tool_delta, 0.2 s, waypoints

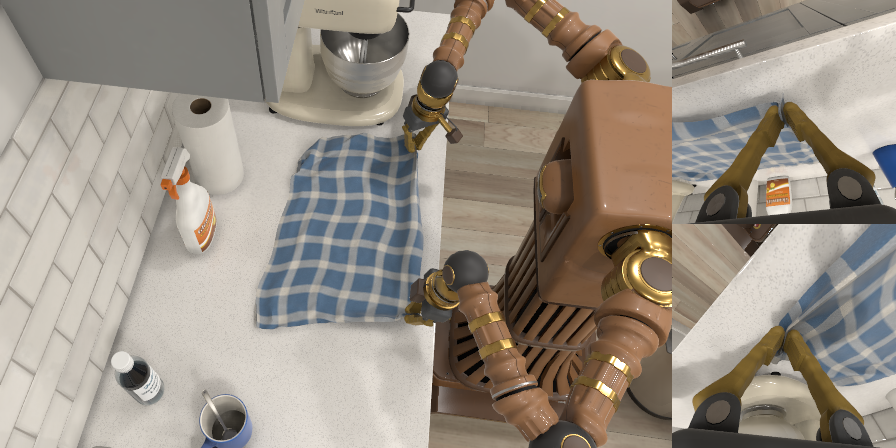R 182 1071 852, -12 99 2, -89 -10 -44, 2. L 154 1071 438, -29 96 4, -14 0 -99, 2. Camera 1118, 0 86 51, 100 0 0

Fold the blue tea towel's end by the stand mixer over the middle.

R510487513506504499503 L522500511500504500498
